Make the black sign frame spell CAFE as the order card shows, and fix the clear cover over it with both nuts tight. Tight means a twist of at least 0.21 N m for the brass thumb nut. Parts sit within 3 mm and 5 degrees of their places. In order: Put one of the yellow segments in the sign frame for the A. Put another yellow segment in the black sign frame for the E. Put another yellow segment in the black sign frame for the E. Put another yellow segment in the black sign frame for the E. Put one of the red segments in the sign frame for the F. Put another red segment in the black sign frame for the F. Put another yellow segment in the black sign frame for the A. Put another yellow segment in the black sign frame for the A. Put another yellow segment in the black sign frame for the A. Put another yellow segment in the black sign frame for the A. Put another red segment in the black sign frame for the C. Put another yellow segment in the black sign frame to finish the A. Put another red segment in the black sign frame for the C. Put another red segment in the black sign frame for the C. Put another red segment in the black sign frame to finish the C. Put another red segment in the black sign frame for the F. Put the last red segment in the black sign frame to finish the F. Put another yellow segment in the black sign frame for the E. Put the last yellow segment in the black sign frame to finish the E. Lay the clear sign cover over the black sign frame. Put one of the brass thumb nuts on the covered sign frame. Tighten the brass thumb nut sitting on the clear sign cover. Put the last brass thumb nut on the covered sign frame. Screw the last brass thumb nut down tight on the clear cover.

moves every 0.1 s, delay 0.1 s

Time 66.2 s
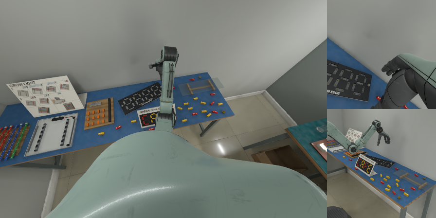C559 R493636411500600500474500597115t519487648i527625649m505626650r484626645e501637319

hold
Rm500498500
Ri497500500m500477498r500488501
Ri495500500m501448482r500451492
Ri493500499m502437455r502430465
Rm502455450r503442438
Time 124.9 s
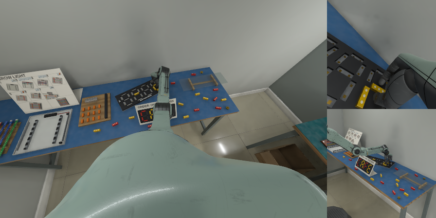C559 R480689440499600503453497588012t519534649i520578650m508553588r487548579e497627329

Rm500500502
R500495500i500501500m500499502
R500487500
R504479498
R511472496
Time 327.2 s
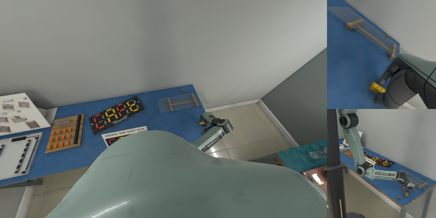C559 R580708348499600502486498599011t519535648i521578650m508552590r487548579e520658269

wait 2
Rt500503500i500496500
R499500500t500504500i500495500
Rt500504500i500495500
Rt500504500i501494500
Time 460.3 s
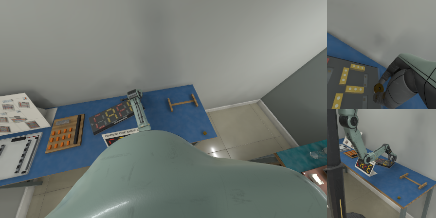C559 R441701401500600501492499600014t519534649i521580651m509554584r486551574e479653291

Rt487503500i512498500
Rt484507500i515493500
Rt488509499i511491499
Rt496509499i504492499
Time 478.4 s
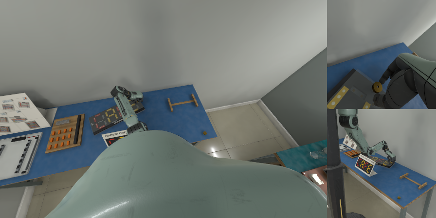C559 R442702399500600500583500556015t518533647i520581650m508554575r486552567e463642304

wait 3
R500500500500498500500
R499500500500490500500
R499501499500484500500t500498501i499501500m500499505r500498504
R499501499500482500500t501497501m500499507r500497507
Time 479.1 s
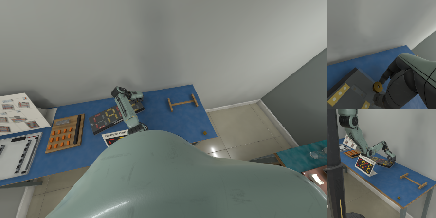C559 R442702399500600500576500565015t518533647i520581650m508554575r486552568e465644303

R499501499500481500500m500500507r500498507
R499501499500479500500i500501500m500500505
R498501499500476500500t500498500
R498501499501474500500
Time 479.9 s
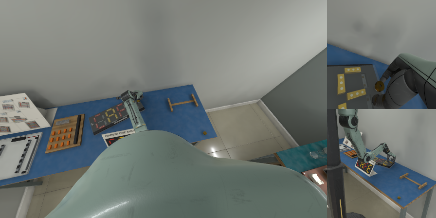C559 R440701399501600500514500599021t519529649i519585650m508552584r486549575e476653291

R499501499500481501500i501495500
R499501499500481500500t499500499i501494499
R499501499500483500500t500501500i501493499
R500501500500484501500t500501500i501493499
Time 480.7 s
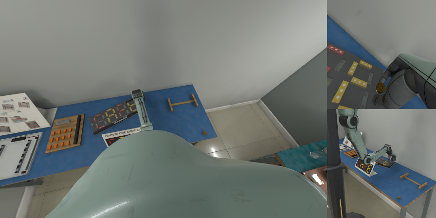C559 R440701399501600501465499594019t519530649i520582650m508552584r486549575e482654291

R500500499499483500500i500495499
R500500499499483500500i500495498
R500501499499483501500i501495498
R500500499499483501500
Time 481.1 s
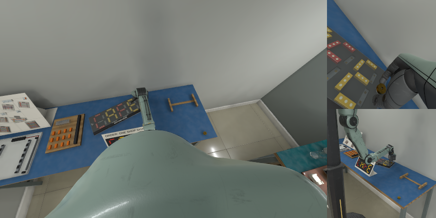C559 R440701399501600501442500581018t519530649i520581649m508552584r486549575e483653294

R501500499499481500500
R501500500500479500500i500499500
R500500500500477500500
R501500500499476500500i499500501
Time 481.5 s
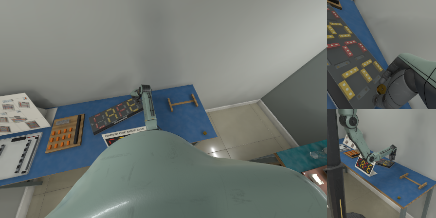C559 R440701399501600502420500560017t519530649i521579649m508553584r486549575e485650299

R501500500499484500500i499502501
Ri499503501
hold
Ri500502500
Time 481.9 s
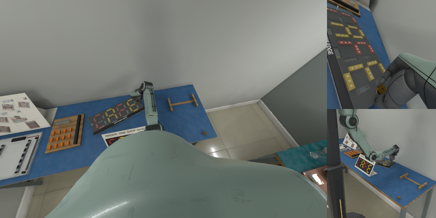C559 R441701399501600501410500543018t519530649i520581650m508553585r486549575e485647305

R499500500
Rm500500501r500500501
Rm500500502r500499503
Rm500500503
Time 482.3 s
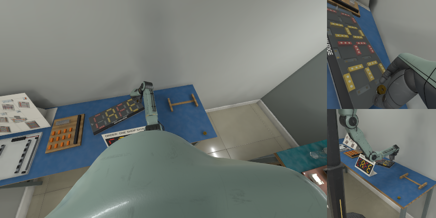C559 R440701399501600501410500544018t519530649i520582650m508552586r486549577e485647305

hold
Rt501500500m499500502r500500501
Rt501502500m499500502r500500502
Rt500505500i500496500
Rt500505500
Rt500505500i500496500m500500501
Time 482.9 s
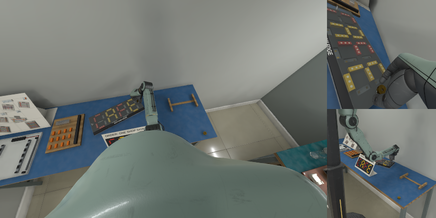C559 R440701399501600501410500544015t519533649i520581650m508552589r486548580e485647306

Rt500504500i500495500
Rt500504500
Rt500499500i501495500
R500501500t500502499i500497499
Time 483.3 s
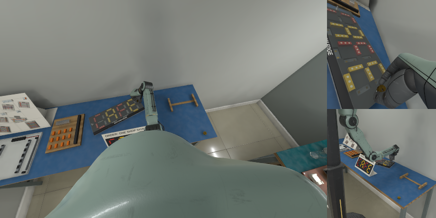C559 R440701399501600501410500544009t520536649i521577651m508552590r486548580e485647306

R500502500t500506498i501494498m500500498r500500498
Rt501511497i501491497m500500496r501500496
Rt501512497i502490497
Rm500500496r500500496
R500502500m500500496r500500497
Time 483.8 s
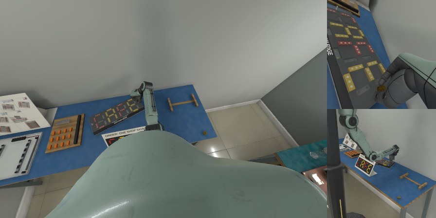C559 R440702399500600501410500544007t520538648i521575650m508552586r487548577e485647306

Rm500500496r500500497
Rm500500496r500501497
hold
Rm500500496r500501497
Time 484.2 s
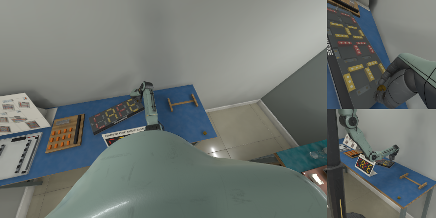C559 R440702399500600501410500544006t520539648i522575649m508552581r487549573e485647306

hold
Rm500501497r500501497
hold
hold
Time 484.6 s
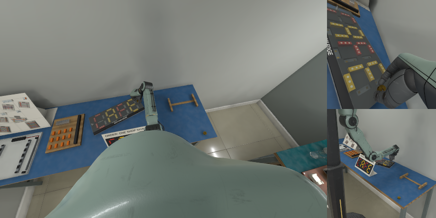C559 R440702399500600501410500544006t520539648i522575649m508553577r487550569e485647306

Rm500501499r500501499
hold
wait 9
R500501500500503500500
R500502500500512500500
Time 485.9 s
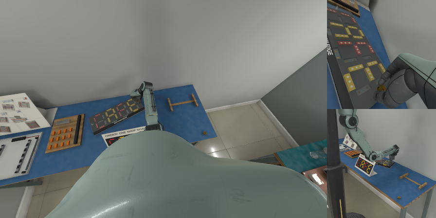C559 R440702399500600501411500545007t520539648i522575649m508554576r487551567e485647305

R500502500500520500500
R501501500500522500500
R500501500500523500500
R500502500500523500500t501507498
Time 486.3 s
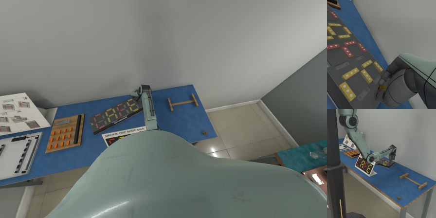C559 R440702399500600500430500571004t520541648i522574649m508554576r487551567e485651297

R501502500501520500500i500491498
R501501501501517499500
R500502501500516499500
R501502500500517500500t500503499
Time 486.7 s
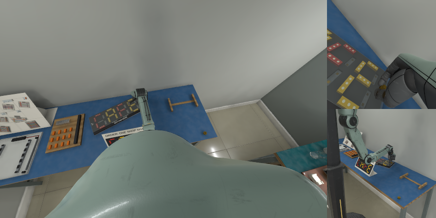C559 R439702399500600501449499586000t521544647i522572649m508554576r487551567e483653293

R501502500500517500500
R501502500500517499500
R501502500500516499500
R501502500499517499500
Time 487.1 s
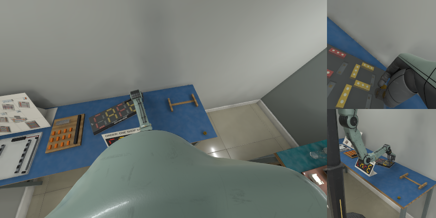C559 R438702399500600501475499597000t521546646i522570649m508554576r487551567e481654290

R501502499499518499500
R502502499500518500500t499504499i500495498
R502502500500518500500
R501502500500519499500
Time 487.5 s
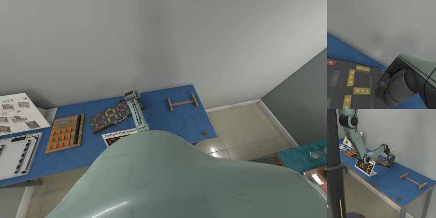C559 R437702399499600501502499600000t520548646i522568648m508554576r487551567e478653290

R501502499499519499500i500496499
R501502499499519499500t500501500
R501502499500521499500
R502502499500522500500t500501500i500497500
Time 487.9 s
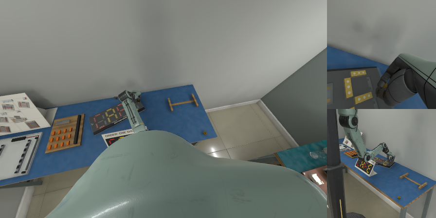C559 R436702400500600501531499595000t520549646i522566647m508554576r487551567e473651293

R501502500499523500500i500497500
R501503500499524500500t500502500
R500503500499523500500t500503499i500497499
R501503500499519499500t501504499
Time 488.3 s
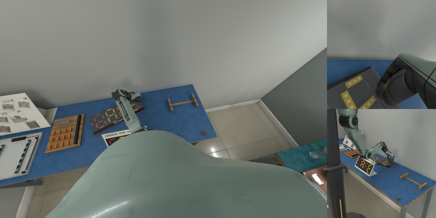C559 R435702400499600501558500582000t519549646i523564648m508554576r487551567e468648298

R501502499499515499500
R501502499499514499500
R501502500499514500500
R501502500500514500500
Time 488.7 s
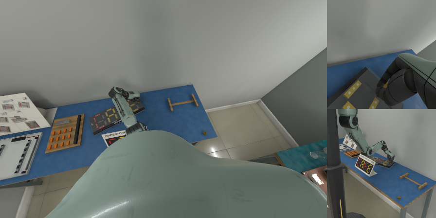C559 R435702401499600501577500564000t520549646i523564647m508554576r487551567e461641305

R501503499500513499500
R500503499499513499500
R500502500499514500500
R501502500499513500500
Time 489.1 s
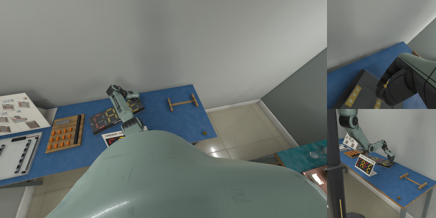C559 R434702402500600501586500550000t519549646i523564647m508554576r487551567e458636309

R500500500500500500500
Rt501504499
hold
hold
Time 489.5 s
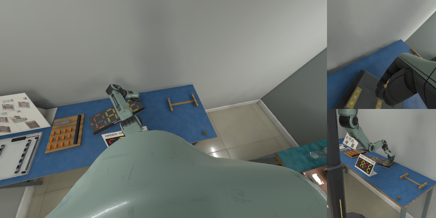C559 R434702402499600501588500548000t520549646i523564647m508554576r487551567e456634311

hold
R500500500
Rt500501500i500499500m500499501r500500501
Rt500492501i499508501m500501504r500498506
Rt500484502i498516502m500499510r500497508
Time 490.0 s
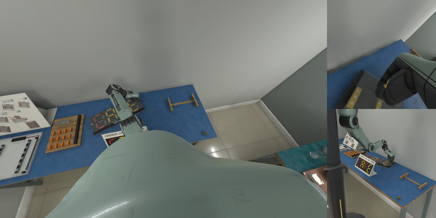C559 R434702402500600501588500548000t520548647i522564648m508554576r487551568e456634311

Rt499482502i497518503m500499511r500499507
Rt500484501i497520503m500499508r500499507
Rt500489501i497519503m500499504
Rt500494500i497520502m500500502
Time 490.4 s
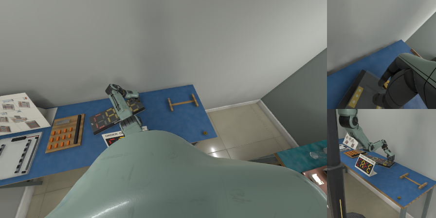C559 R434702402500600501588500548019t520528648i521580649m508553588r487548579e457634311

Rt500499500i497513501
Rt500501500i497514501
Rt500503500i498508501
Rt500508499i499499500m500500499r500500499
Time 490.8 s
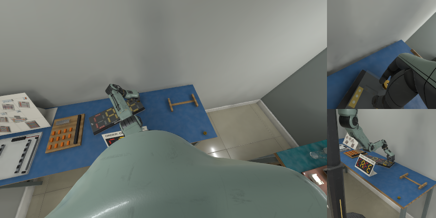C559 R434702402499600501587500549021t519527649i521582649m508553589r487548580e457634311

Rt501512498i501493499m500500496r500500496
Rt501512498i501492499
Rt500496501i499505501m500500502r500500501
Ri497509502m500500503r500500503
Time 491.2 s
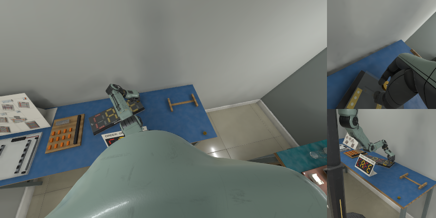C559 R434702402499600501588500548006t520539647i522575649m508553586r487548576e456634311

Ri497510502
Rt499495501i497510502m500500501
Ri497509501
Rt500499500i497510501
